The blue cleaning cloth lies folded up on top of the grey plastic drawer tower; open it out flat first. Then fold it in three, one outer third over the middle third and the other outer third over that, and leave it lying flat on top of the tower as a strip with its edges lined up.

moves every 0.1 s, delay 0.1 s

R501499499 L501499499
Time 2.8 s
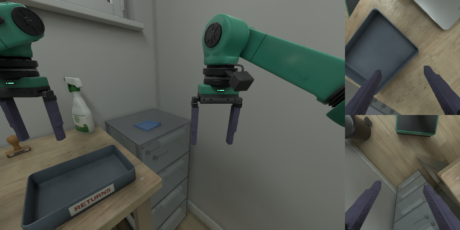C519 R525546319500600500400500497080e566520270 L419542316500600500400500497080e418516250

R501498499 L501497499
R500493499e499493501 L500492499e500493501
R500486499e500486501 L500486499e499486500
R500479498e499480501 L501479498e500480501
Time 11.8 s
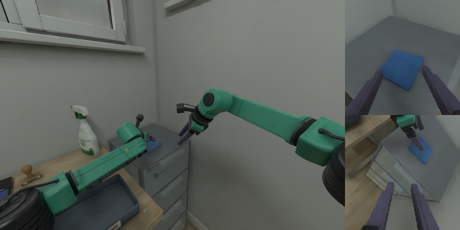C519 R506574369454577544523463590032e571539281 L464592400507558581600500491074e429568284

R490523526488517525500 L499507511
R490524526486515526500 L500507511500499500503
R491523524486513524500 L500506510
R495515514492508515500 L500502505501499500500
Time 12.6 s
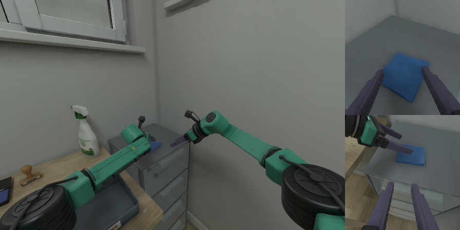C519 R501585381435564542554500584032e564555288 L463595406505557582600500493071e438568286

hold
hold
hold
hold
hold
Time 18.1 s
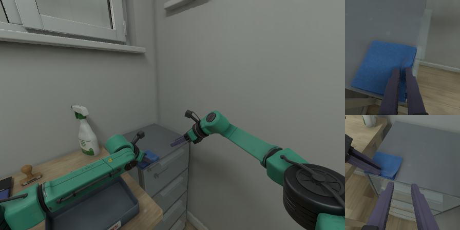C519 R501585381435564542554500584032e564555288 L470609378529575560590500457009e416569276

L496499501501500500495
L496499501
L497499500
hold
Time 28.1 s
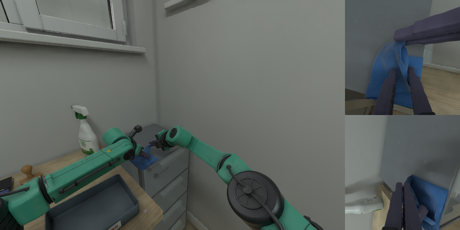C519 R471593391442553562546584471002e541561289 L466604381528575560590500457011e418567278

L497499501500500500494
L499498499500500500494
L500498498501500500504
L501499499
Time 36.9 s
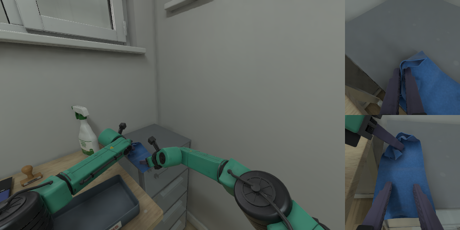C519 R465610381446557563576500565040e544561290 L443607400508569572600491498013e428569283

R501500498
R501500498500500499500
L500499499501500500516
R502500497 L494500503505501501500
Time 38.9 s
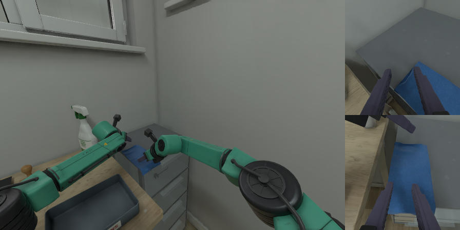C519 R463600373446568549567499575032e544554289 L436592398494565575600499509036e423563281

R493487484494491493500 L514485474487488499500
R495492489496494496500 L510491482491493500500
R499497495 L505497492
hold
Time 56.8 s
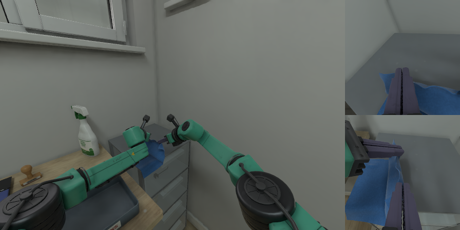C519 R485592395441554560572501569002e545565290 L465589410503541591594529484001e438568286

R516520514506505505500 L514509509509509508500
R512520510506505505500e490524496 L510508506508507508500
R508519507505505503500e501516498 L507506504506506507500
R506517504502505501500e504509498 L505504501504504506500
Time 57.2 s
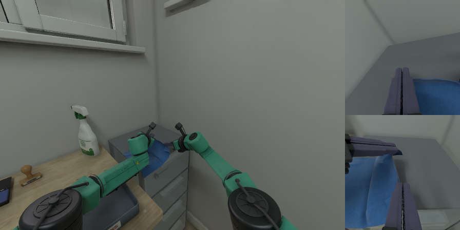C519 R491600402443544569577500564002e542574288 L471593415510531595588542477001e445573286

R505515502500505500500e501505499 L503501498502502505500
R502508499500504500500e500503500 L500500497501501503500
hold
hold
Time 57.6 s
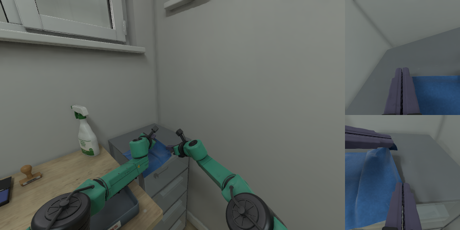C519 R492606404447544573580500559001e543575288 L471593415511529595584548476001e446574286

hold
hold
hold
L499499496
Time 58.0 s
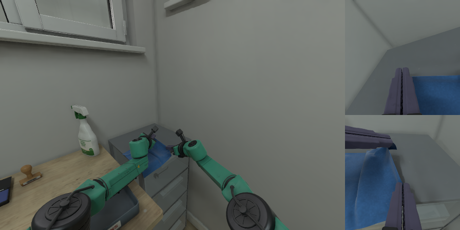C519 R492606404447544572580500559001e543575288 L471593415511529595584548476001e446574286

hold
hold
hold
hold
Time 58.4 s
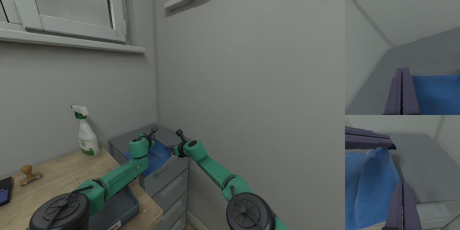C519 R492606404447544572580500559001e543575288 L471593415511529595584548476001e445574286

hold
hold
hold
L500498497
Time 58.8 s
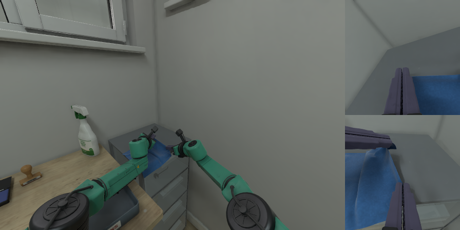C519 R492606404447544572580500559001e543575288 L471593415511529595584548476001e445574286

hold
hold
hold
hold
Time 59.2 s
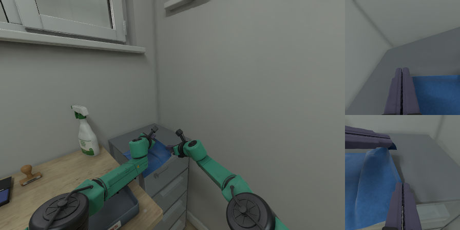C519 R492606404447544572580500559001e543575288 L471593415511529595584548476001e445574286

hold
hold
hold
hold
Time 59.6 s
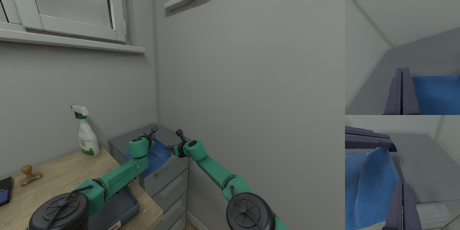C519 R492606404447544572580500559001e543575288 L471593415511529595584548476001e445574286

hold
hold
hold
hold
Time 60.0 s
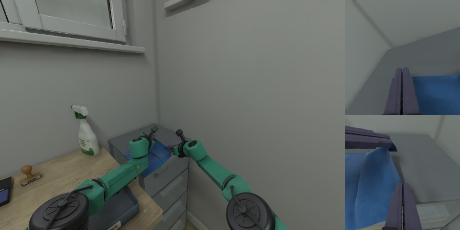C519 R492606404447544572580500559001e543575288 L471593415511529595584548476001e445574286

hold
hold
hold
hold
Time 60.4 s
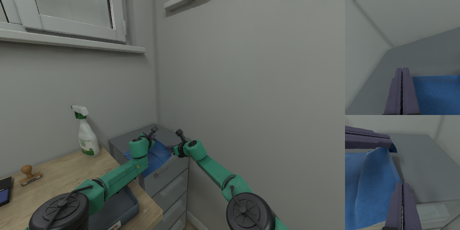C519 R492606404447544572580500559001e543575288 L471593415511529595584548476001e445574286

hold
hold
hold
hold
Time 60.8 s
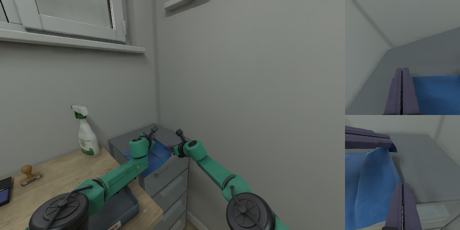C519 R492606404447544572580500559001e543575288 L471593415511529595584548476001e445574286

hold
hold
hold
hold
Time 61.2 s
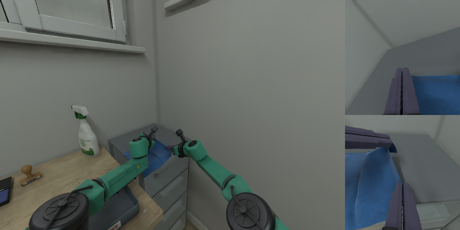C519 R492606404447544572580500559001e543575288 L471593415511529595584548476001e445574286

hold
hold
hold
hold
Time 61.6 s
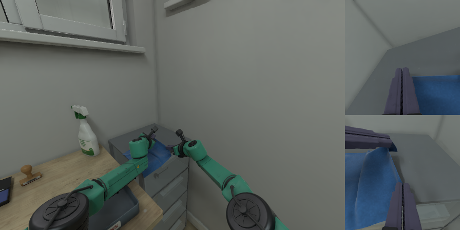C519 R492606404447544572580500559001e543575288 L471593415511529595584548476001e445574286

hold
hold
hold
hold
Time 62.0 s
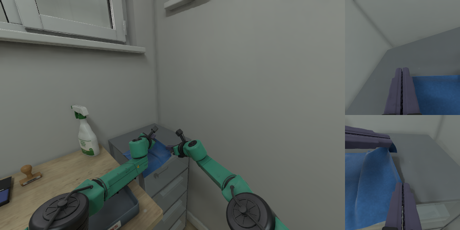C519 R492606404447544572580500559001e543575288 L471593415511529595584548476001e445574286

hold
hold
hold
hold
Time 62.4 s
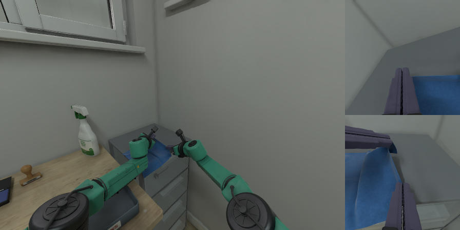C519 R492606404447544572580500559001e543575288 L471593415511529595584548476001e445574286

hold
hold
hold
hold
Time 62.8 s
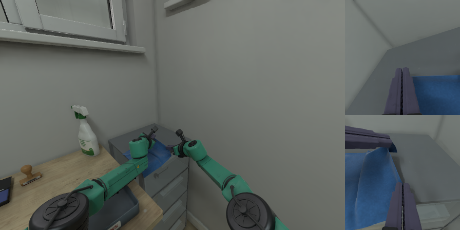C519 R492606404447544572580500559001e543575288 L471593415511529595584548476001e445574286

hold
hold
hold
hold
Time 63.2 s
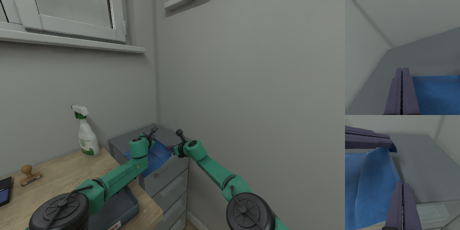C519 R492606404447544572580500559001e543575288 L471593415511529595584548476001e445574286

hold
hold
hold
hold
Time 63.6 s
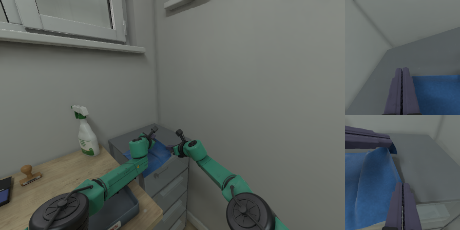C519 R492606404447544572580500559001e543575288 L471593415511529595584548476001e445574286

hold
hold
hold
hold
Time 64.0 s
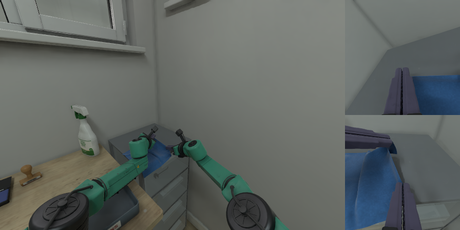C519 R492606404447544572580500559001e543575288 L471593415511529595584548476001e445574286

hold
hold
hold
hold
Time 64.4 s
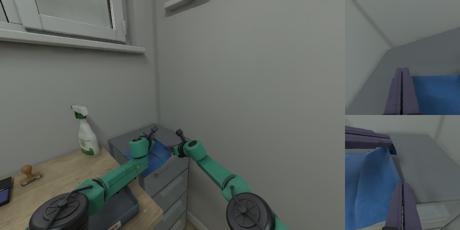C519 R492606404447544572580500559001e543575288 L471593415511529595584548476001e445574286

hold
hold
hold
hold
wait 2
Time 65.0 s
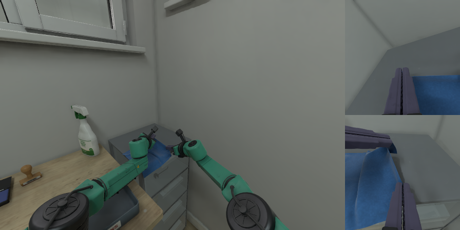C519 R492606404447544572580500559001e543575288 L471593415511529595584548476001e445574286

hold
hold
hold
hold
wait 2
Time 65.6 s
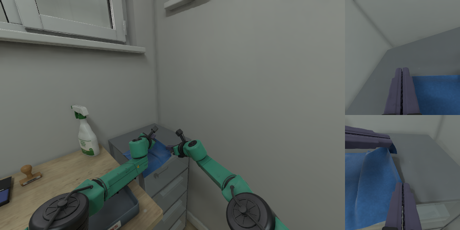C519 R492606404447544572580500559001e543575288 L471593415511529595584548476001e445574286

hold
hold
R501498496500500500514 L500499497500500500515
hold
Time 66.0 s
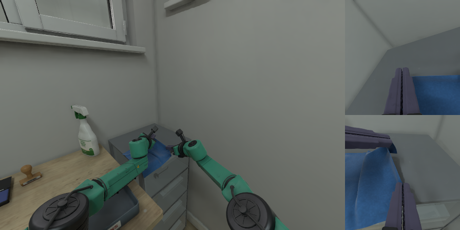C519 R492606404447544572580500559001e543575288 L471593415511529595584548476001e445574286

hold
hold
R503500498500502500511 L499497497500499497508
R507501501500505500500e502499500 L499493497499497491500
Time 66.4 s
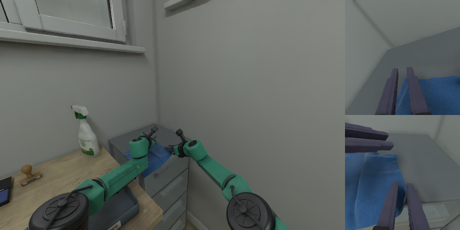C519 R492606404447544573581500559026e543575288 L471593415511529595585548476023e445574286

R509501503501507500507e505497500 L498490497498496487505
R511499503501507501500e505498500 L498487497497495485500
R509492501502502502500e505499500 L497486495495495485503
R506480497504494503500e506501500 L495486493492494487500
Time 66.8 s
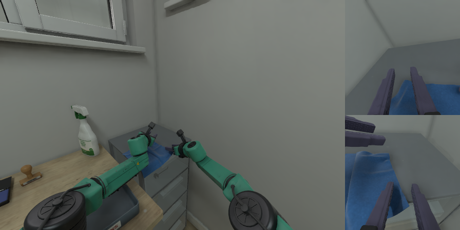C519 R495606406453543577585500552033e545574289 L470589415511530595594529480031e443571286

R499475493505490502500e502502500 L492490491491494490500
R495485489502493500500e498503499 L492495490493495494500
R492495487499496498500e502499500 L491499491496495498500
R494500487497498498500e511495501 L490501492496496499500
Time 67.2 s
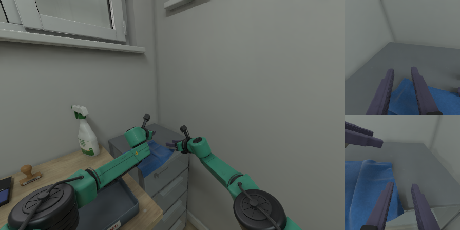C519 R494599405444539574580499560033e546574289 L467586412507539592598515486031e439567286

R492497487497498498500 L491501493496496499500
R491497487497498498500 L492500493497496499500
R490497487497497497500 L491500492497496498500
R484497481496496496503 L485501489495494497500
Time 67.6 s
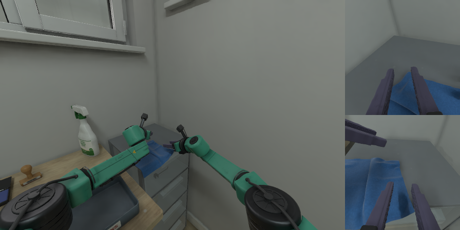C519 R491599400444544570578499563033e551570290 L463587410503543590599513491031e436566285

R474495472494494494500 L477502484491491497500
R468493465492493492500 L471503480489488496500
R467493462491492491497 L469504478488487495500
R467493463491492491495 L469504479488486495500
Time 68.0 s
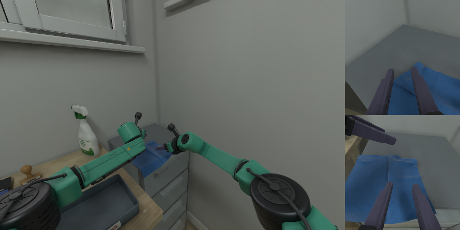C519 R479597389443555561572498569036e551559290 L453588403493555583600507504031e430564284

R467494464491492491500 L470504479488486495500
R467494464491492491500 L471504479488487495500
R468493464491492492500 L470503479488487495500e499491499
R476494471492494494500 L476501483490489496500e502489500
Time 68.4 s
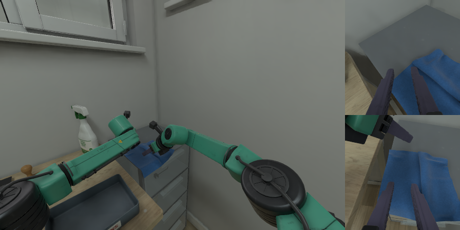C519 R465595374445570546563498577031e542552288 L440590395483569570597501523031e427561283

R489496485496497497500 L490500490e504495501
hold
hold
hold
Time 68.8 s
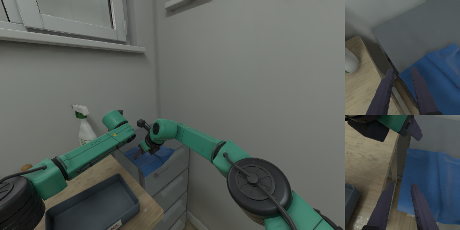C519 R460593369447574540560500580031e538551288 L436590392480574564595500530031e427558283

hold
R500499497 L500499498
R500500498 L500499499
hold
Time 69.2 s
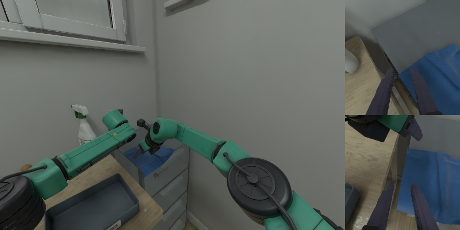C519 R460593369446574540560500580031e538551288 L436590392480574564595500530031e427559283

hold
R501499498
hold
R504498499 L503499499500500500505
R519497504501501501500 L512504502503501501500
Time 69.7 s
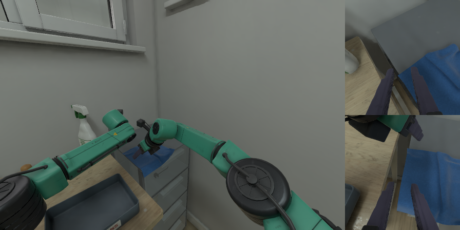C519 R460593369446574540560500580031e538551288 L436590392480574564595500530031e428559283

R535495510502502502500 L522509506507503502510
R543494513502502503500 L528512508509504502500
R544495513502503503500e531497500 L528512508509504502505
R543496513502503503500 L527512507509505502500
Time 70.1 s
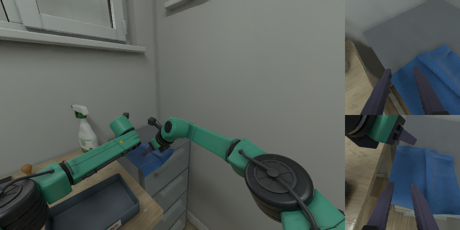C519 R474592374445572543562500578031e552549288 L444594395481567572597500526046e429563283

R543495513502503503500 L527511507509505502504
R543496512502503502500 L526512508509504502500
R540495512502503502500 L525513508509504502500
R525496507 L524515507509504502500
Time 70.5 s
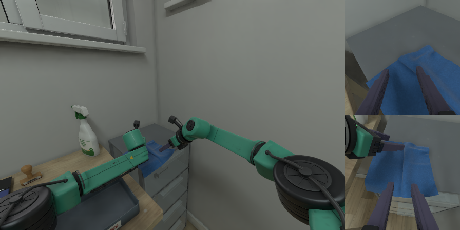C519 R492591380445568548566500575031e563551287 L456600399484557581598500520050e433569284

R508498501 L520517505509503501500
R500499498501500500500 L511516501
L502511499
L499507499501500500500
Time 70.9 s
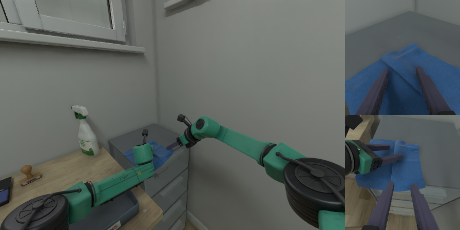C519 R497590382444567550567500575031e564551287 L463607402486549586599500517050e436574285

L500505499501500501505
L500502500500498501500
L499501501500496500509
L499501503500495500500
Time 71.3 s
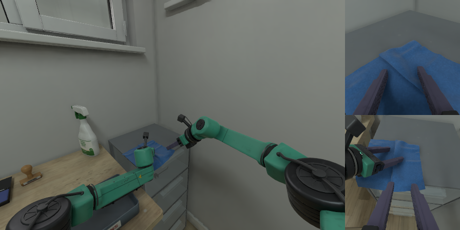C519 R497590382445567550567500575031e564551288 L463609402484548586598501518060e438575285

L499501504499495500505
L498501504499496500500
L498501503500496500505
L498501503500495500500
